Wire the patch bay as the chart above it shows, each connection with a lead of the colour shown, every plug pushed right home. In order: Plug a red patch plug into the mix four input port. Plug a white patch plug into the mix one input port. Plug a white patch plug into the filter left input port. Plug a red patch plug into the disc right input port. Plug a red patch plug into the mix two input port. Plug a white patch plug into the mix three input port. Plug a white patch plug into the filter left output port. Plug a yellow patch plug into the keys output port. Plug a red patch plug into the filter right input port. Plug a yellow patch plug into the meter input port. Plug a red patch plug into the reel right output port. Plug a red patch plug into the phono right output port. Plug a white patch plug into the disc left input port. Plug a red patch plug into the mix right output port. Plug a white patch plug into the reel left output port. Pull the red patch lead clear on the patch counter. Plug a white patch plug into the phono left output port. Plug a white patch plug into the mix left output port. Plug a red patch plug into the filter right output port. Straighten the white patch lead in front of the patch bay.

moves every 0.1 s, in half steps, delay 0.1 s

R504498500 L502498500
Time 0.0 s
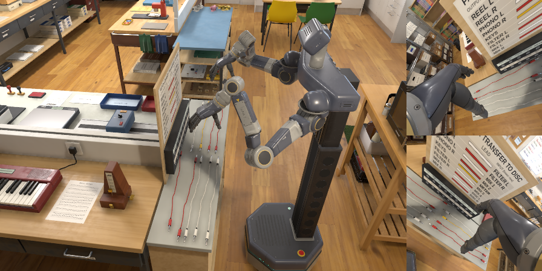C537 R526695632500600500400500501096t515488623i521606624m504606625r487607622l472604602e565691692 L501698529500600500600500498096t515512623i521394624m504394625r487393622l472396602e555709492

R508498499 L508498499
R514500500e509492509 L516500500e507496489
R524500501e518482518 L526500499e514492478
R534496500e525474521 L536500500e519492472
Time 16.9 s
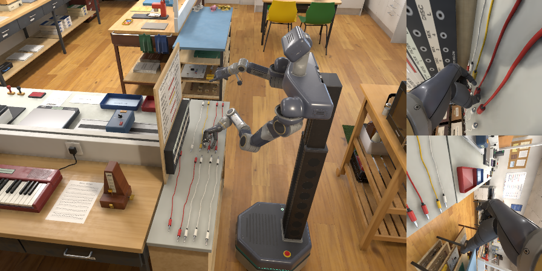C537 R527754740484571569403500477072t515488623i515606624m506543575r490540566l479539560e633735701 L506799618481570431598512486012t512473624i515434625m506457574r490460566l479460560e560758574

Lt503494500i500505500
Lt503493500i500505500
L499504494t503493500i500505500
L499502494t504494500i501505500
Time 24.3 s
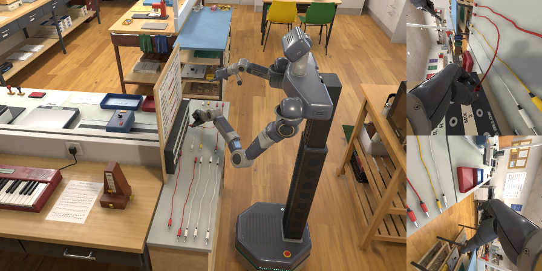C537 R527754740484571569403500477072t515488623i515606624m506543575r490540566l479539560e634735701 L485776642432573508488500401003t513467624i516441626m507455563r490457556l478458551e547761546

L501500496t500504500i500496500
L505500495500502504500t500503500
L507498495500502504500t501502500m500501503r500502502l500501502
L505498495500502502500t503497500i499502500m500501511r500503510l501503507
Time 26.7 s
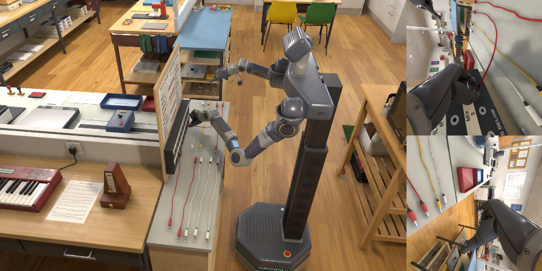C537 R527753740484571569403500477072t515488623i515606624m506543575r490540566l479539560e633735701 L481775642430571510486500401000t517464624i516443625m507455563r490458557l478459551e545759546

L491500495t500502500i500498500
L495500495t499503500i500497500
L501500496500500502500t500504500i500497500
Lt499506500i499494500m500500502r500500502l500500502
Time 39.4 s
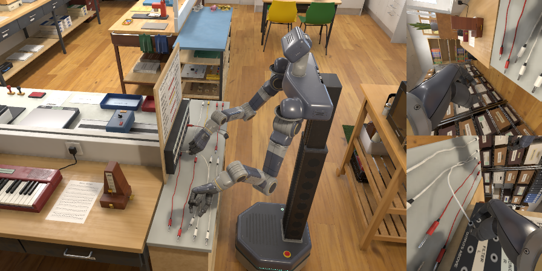C537 R482776580431571512483500402002t511534624i517558625m507545563r490543556l478541551e566763656 L490755460467571438588499453012t516473624i516434625m507457574r491460566l478461560e571769512

R496498502
R496500502
R496498502
R496498502
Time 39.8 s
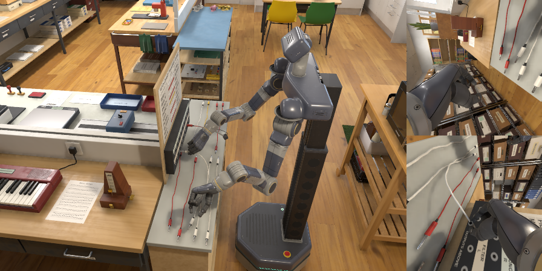C537 R480776580432572514480500402002t511534624i517558625m507545563r490543556l478541551e565763655 L490755460467571438588499453012t516473624i516434625m507457574r491460566l478461560e571769512

R496498502
R496498502
R496498502
R494500503
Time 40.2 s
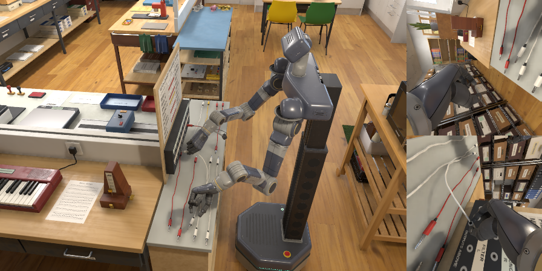C537 R479776580432572514480500402002t512534624i517558625m507545563r490543556l478541551e564762655 L490755460467571438588499453012t516473624i516434625m507457574r491460566l478461560e571769512

R493500505
R492500503500500500500
R492500503e487490506
R492498503e487490506
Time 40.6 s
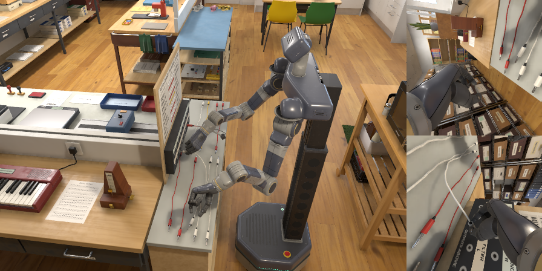C537 R477776580432572514480500402002t512534624i517558625m507545563r490543556l478541551e563762655 L490755460467571438588499453012t516473624i516434625m507457574r491460566l478461560e571769512

R491498505
R502500502t501511497i501490497
R506500501t501513496i501489496
hold
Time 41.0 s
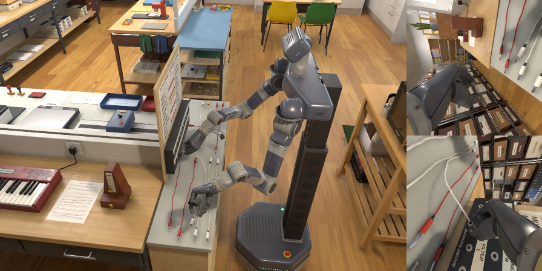C537 R476776580432572514479500402002t511535624i516558625m507545563r490543556l478541551e562761656 L490755460467571438588499453012t516473624i516434625m507457574r491460566l478461560e571769512

Ri502488496
hold
R504498501
Rt502509497i501491497
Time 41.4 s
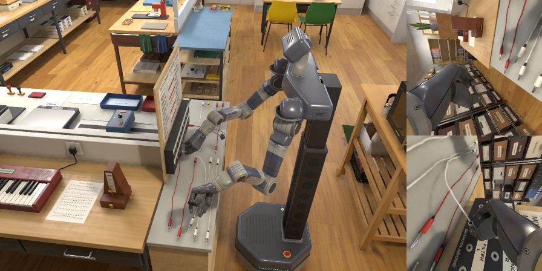C537 R476776581432572514479500402001t511535624i517558625m507545563r490543556l478541551e562761656 L490755460467571438588499453012t516473624i516434625m507457574r491460566l478461560e571769512

Rt502508498i501492498
Rt505511497i501489496
R502498502t505515495i502486494
Rt503510498i501491497
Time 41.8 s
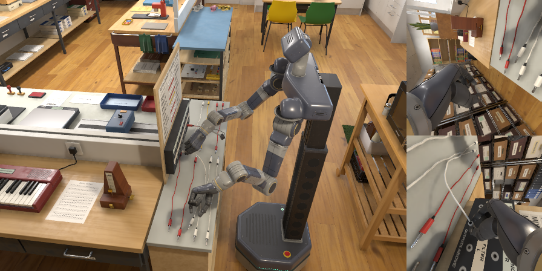C537 R476777580432572514480500402002t512535624i516558625m507545563r490543556l478541551e562761656 L490755460467571438588499453012t516473624i516434625m507457574r491460566l478461560e571769512

R500498502t500502500i500498500
Rt499499500i500502501
R500498504500498500500t499497500i500503500
R502498504500496500500t500496499i500504499
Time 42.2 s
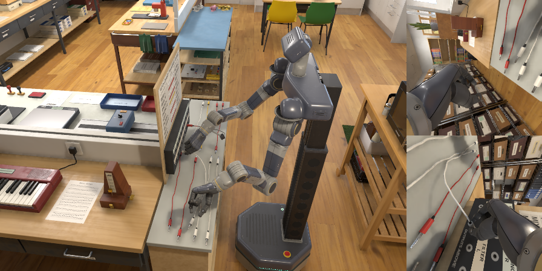C537 R476776580432572514480500402004t511533625i516559626m507545563r490543556l478541551e562761656 L490755460467571438588499453012t516473624i516434625m507457574r491460566l478461560e571769512

R504498503500494502500t500496500i500504500
R506498503500492502500t501498500m500500502r500499502l500499501
R506500503500492500500t502499500i499502500m500499505r500498503
Rt504506500i500494499m500498511r500497509l501498508
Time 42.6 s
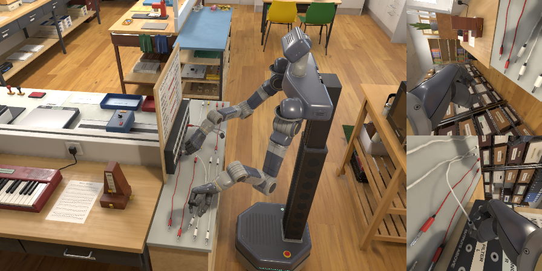C537 R477776581431571511485500401010t512530624i516564626m507545564r490542557l478541552e562761657 L490755460467571438588499453012t516473624i516434625m507457574r491460566l478461560e571769512

R502498502500498500500
R500498502i500495500
Rt501501500i500499500
Rt502513495i502487495m500500499r500501499l500500499
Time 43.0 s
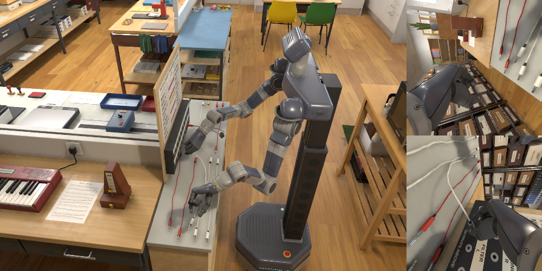C537 R477776581431571510486500401002t515534625i516560626m507543574r490540566l479539559e562760658 L490755460467571438588499453012t516473624i516434625m507457574r491460566l478461560e571769512

Rt503524490i504476489m500500497r500500497l500500497
Rt503530486i505471485l501500497
Rm500500497r500500497
R500498502i505471485m500500497r500500497l501501498
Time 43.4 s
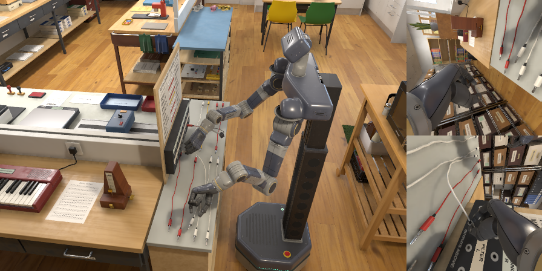C537 R476776581431571510486500401000t515536623i517558625m507543571r490540563l479539557e562760658 L490755460467571438588499453012t516473624i516434625m507457574r491460566l478461560e571769512

R496498502m500500497l500500498
R492498503m500500497r500500497l500500498
R487498506500500502500m500500497l500500498
R481498508m500500497r500501497l500501498
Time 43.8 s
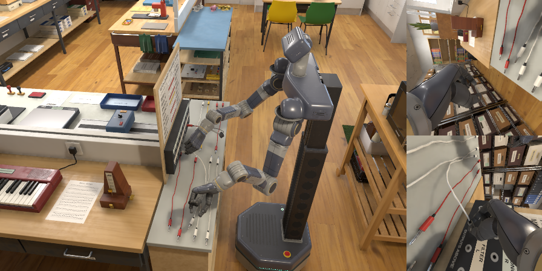C537 R476776581431572509487500401000t515536623i516558625m507543567r490540560l479540554e561760658 L491754460467571438588499453012t516473624i516434625m507457574r491460566l478461560e571769512

R481500508
R479500509t503529486m500501497l500501498
R475500509500502502500
R473500511r500501499l500501499
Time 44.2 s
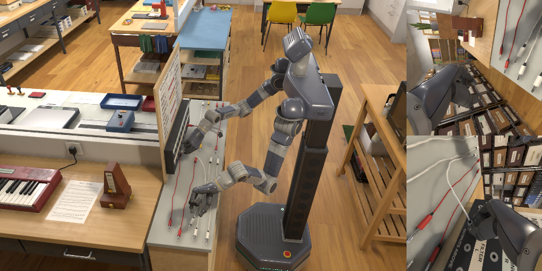C537 R474776581431572509487500401000t517536624i516557625m507544564r490541557l478541552e560759658 L491754460467571438588500453012t516473624i516434625m507457574r491460566l478461560e571769512

R473500511500504504500
R475502511t500520492i503481492
Rt500505499i501495499
R489500509t500499500i500501500r500499501l500499500
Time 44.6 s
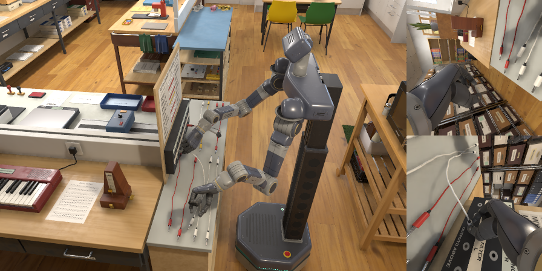C537 R472776581430571510486500401000t518536624i516557625m507545563r490542557l478542551e559758657 L491754460467571438588499453012t516473624i516434625m507457574r491460566l478461560e571769512

R493500509t500498500i500502500
R499500506t499497500i500503500
Rt499494500i500504500m500500501r500500501l500500501
Rt498494500i499505500m500499505r500499503l501500503
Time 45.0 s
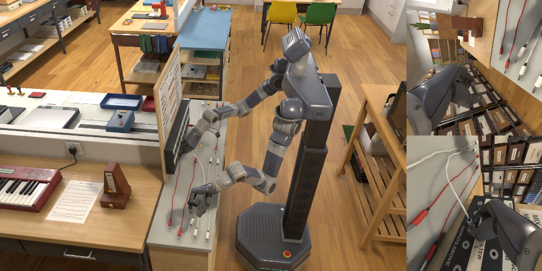C537 R471776582430571511485500401005t518533624i516561625m507545563r490541557l478541551e559758657 L490755460467571438588499453012t516473624i516434625m507457574r491460566l478461560e570769512

Rt498496500i499506500m500499504r500500505l501499503
Ri500503500m499499507r500500505l501499505
R512498499t499499500r500499503
R538500495i500499500m500500505r500500502l500500503
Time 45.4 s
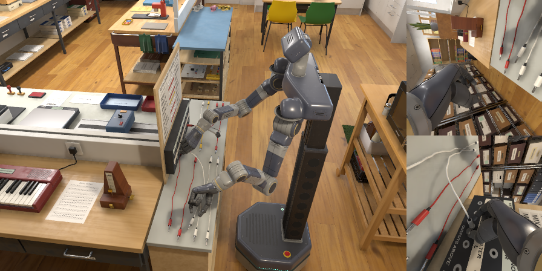C537 R471776582430570511485500401012t516528624i515567625m506543570r490540563l479539556e559758658 L490755460467571438588499453012t516473624i516434625m507457574r491460566l478461560e571769512

R554500495r500500502l500500502
R542498497t499500500m500500502l500500502
R524492499m500501502r500500502
R526478499500502500500
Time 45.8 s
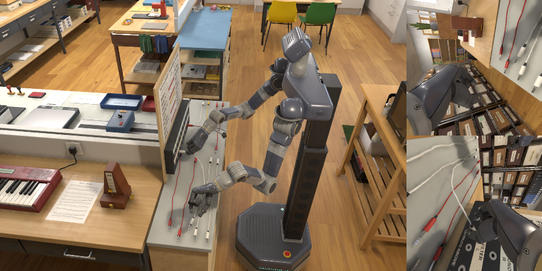C537 R480776581430570511485500401012t516527624i515567625m507543573r490540565l478539559e564762657 L491754460467571438588499453012t516473624i516434625m507457574r491460566l478461560e571769512

R538464497500508500500
R550456494500520500500
R554458493500532500500
R544468498500538500500
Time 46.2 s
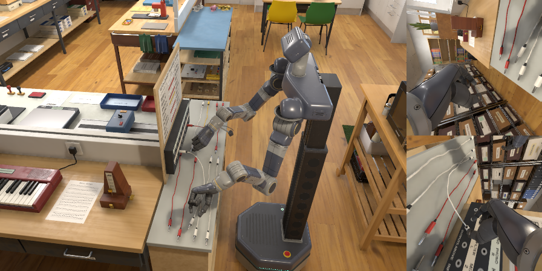C537 R488768580431570518475500403012t515528624i515566625m507544575r490540566l478540559e566764655 L490755460467571438588499453012t516473624i516434625m507457574r491460566l478461560e571769512

R531482502500538500500
R521492503500538500500
R519496504500540500500
R519498504500540500500
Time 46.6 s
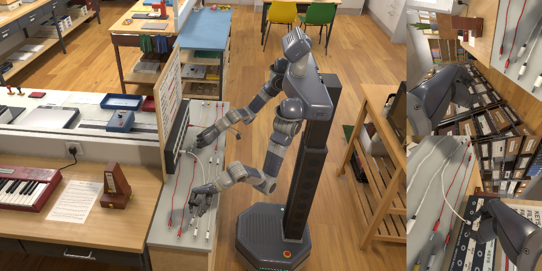C537 R495765581439571536448500414012t515528624i515566625m507544575r490540566l478540559e565764648 L490755460467571438588499453012t516473624i516434625m507457574r491460566l478461560e571769512

R518500502500538500500
R517502504502538500500
R515502504502538500500
R515504504500538500500
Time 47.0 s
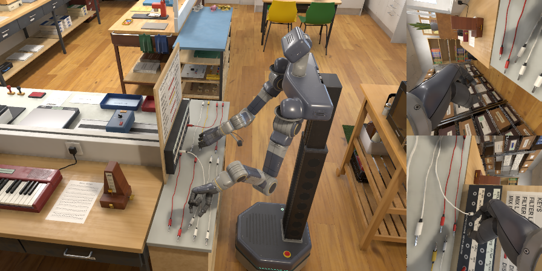C537 R499765582453571553425500433012t515528624i515566625m507544575r490540566l478540559e562763640 L490755460467571438588499453012t516473624i516434625m507457574r491460566l478461560e571769512

R515508506500538500500
R515510506500538500500
R515512506500538500500
R515516506500538500500
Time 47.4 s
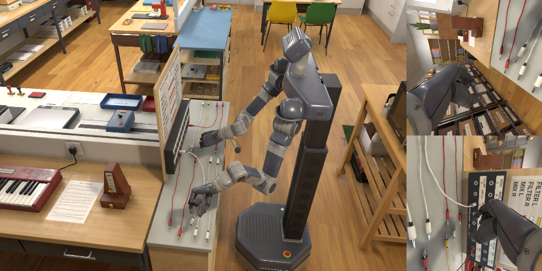C537 R502767584470571564409500458012t515528624i515566625m507544575r490540566l478540559e559760632 L490755460467571438588499453012t516473624i516434625m507457574r491460566l478461560e571769512

R515520504500538502500e492486469
R515528504500538502500
R515538506500536504500
R515550508499536508500
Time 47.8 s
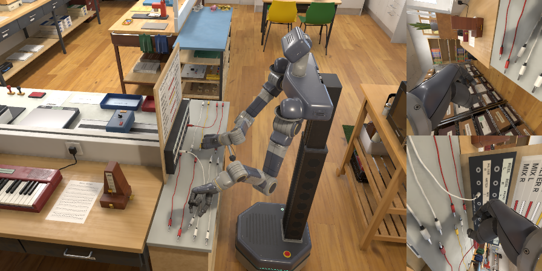C537 R506773584489571570401499486012t515528624i515566625m507544575r490540566l478540559e558758624 L490755460467571438588499453012t516473624i516434625m507457574r491460566l478461560e571769512

R515558508499534510500
R513560506499528510500
R511554505499522510500
R508542503499514508500
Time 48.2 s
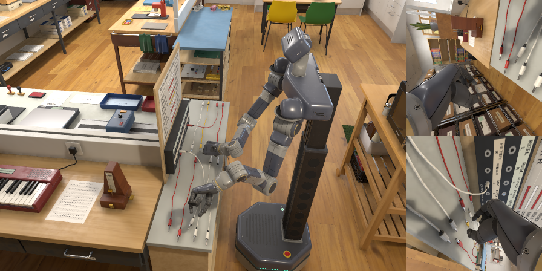C537 R509785586501570571401491509012t515528624i515566625m507544575r490540566l478540559e561758620 L490755460467571438588499453012t516473624i516434625m507457574r491460566l478461560e571769512

R506528501501508506500
hold
R502502502
hold
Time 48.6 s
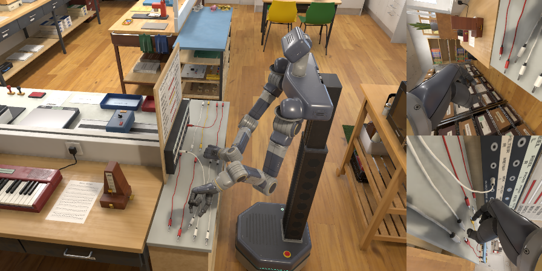C537 R510791586502570571402488515012t515528624i515566625m507544575r490540566l478540559e563759618 L490755460467571438588499453012t516473624i516434625m507457574r491460566l478461560e571769512

hold
R498510502498502500500
R497520504
R497524504498502500500
R499526504500502500500
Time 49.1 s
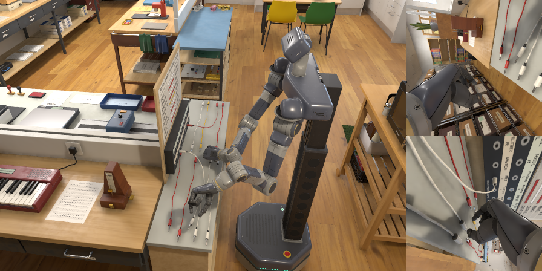C537 R509793586503571571402488516012t515528624i515566625m507544575r490540566l478540559e563759618 L490755460467571438588499453012t516473624i516434625m507457574r491460566l478461560e571769512

R500520504500502500500
R500514502
R498510502
R496506502
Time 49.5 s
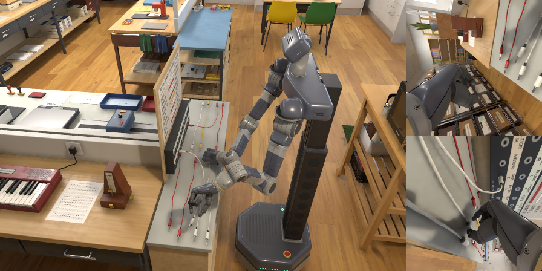C537 R508798586504571571402488517012t515528624i515566625m507544575r490540566l478540559e564759617 L490755460467571438588499453012t516473624i516434625m507457574r491460566l478461560e571769512

R496506502
R498506502t501500501
R500508504
R501510506
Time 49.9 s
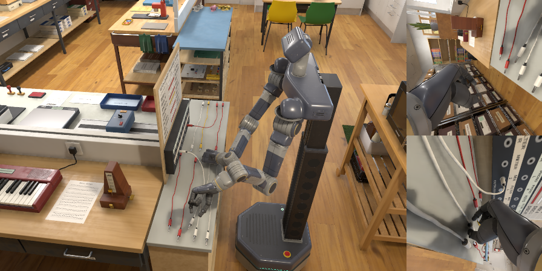C537 R507799586504571571402488517013t512527624i515566625m507544575r490540566l478540559e564759616 L490755460467571438588499453012t516473624i516434625m507457574r491460566l478461560e571769512

R503510506t505500501
Rt506504500i500497500
Rt505505500i500496500
Rt505505500i500496500
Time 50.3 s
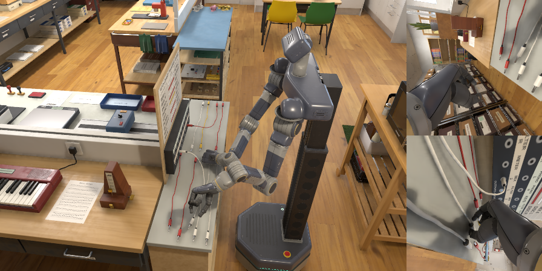C537 R507799586504571571402488517011t510528624i515566625m507544575r490540566l478540559e564759616 L490755460467571438588499453012t516473624i516434625m507457574r491460566l478461560e571769512

Rt505505500i500496500
Rt505505500i500496500
Rt506505500i501495500
Rt506505500i501495500
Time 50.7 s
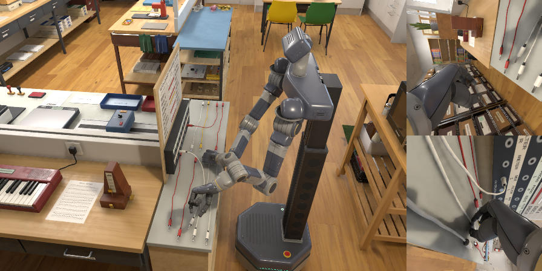C537 R507800586504571571402488517006t510531624i515562626m507544575r490540566l478540559e564759616 L490755460467571438588499453012t516473624i516434625m507457574r491460566l478461560e571769512

Rt505505500i501494500
Rt505503500i501493499
Rt505505499i501493498m500500499
Rt505512497i502487495m500500497r500501498l501500498
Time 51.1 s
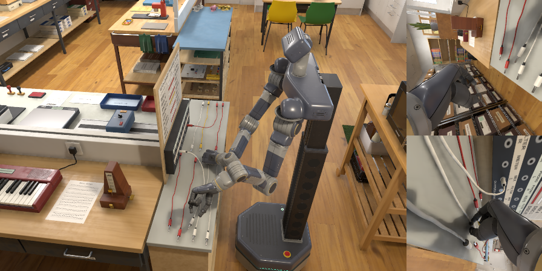C537 R507799586503571571402488517003t510534624i515560627m507544575r490540566l478540559e564759616 L490755460467571438588499453012t516473624i516434625m507457574r491460566l478461560e571769512

Rt506518494i504481492r500500497
Rt506518494i504480492m500500497r500500497l501500497
R504506503t505518494i503479492m500500497r500500497
R503498496497498494500m500500497r500500497l500500498
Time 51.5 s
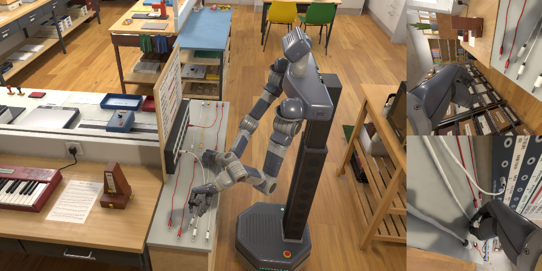C537 R507799586503570571402487517000t512536624i517559626m507544571r490540563l479540557e564759616 L490755460467571438588499453012t516473624i516434625m507457574r491460566l478461560e571769512

R500480488499496488500m500500497r500500497l500500498
R495448476498494484500t504515495i503482493m500500497r500500497l500500498
R494424470496490482500t503510497i502488496m500500497r500500497l500501498
R496418484497480488500t504508498i502490497m500500497l500501498
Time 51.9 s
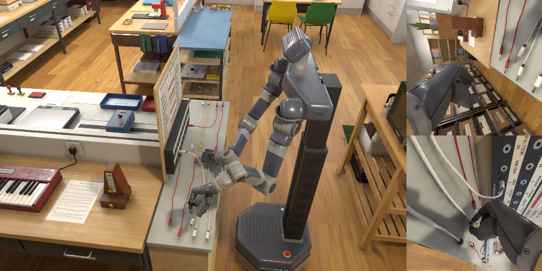C537 R506794583507571570401495514001t512535624i516558626m507544568r491540560l479540554e562757615 L490755460467571438588499453012t516473624i516434625m507457574r491460566l478461560e571769512

R494424503500470496500t503509498m500500497r499501498l500501498
R493442511502464500500t503510497m500500497
R490456513500462502500t502513496i502488496m500501498r500501499l500501499e492510545
R490466513500464500500t502511497i501490497r500501499l500501499
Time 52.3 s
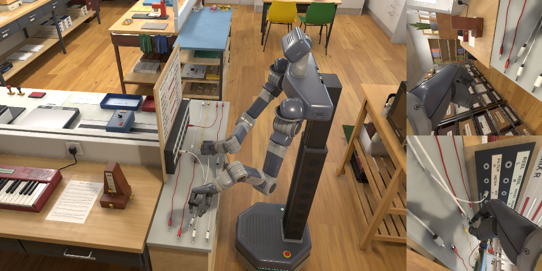C537 R504779582496571570400500494002t512534625i516558626m507544564r490541557l478541552e559756619 L490755460467571438588499453012t516473624i516434625m507457574r491460566l478461560e571769512

R487470512500464500500t502509497r500502499
R487474512500462500500
R488476514500462502500
R490478515500462502500t502510497
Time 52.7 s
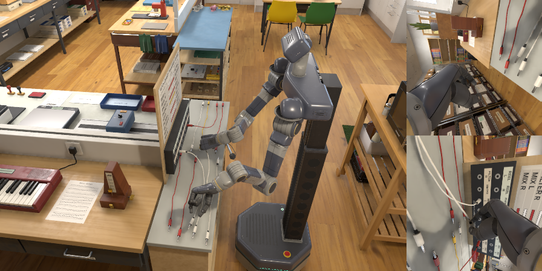C537 R500772584476572566406500466002t512534624i516558626m507545563r490542556l478542551e559759629 L490755460467571438588499453012t516473624i516434625m507457574r491460566l478461560e571769512

R490480517500462500500
R488484520500462500500
R486488518500462500500t501511497i502490496
R488488520500462500500t501513496i502488495
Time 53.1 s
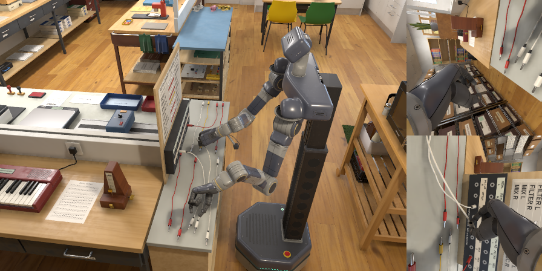C537 R496768587458571556420500440002t512534624i516558626m507545563r490542556l478542551e563763640 L490755460467571438588499453012t516473624i516434625m507457574r491460566l478461560e571769512

R491490521500462500500t502511497i502490496
R491492521500462502500t502512497i502488496
R489492522498462502500t503514496i502486495
R489496522498462500500t503516495i502484494e517504540
